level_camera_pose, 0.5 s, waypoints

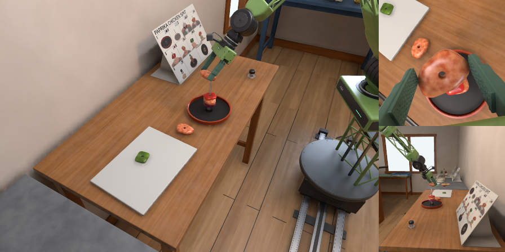R 68 608 951, -57 80 -21, -27 5 96, 73. Base. Camera 815, 0 69 72, 100 1 0
R517652488443580479473505596073 B500500500

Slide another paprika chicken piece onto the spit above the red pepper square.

R520655488466592480454502589070
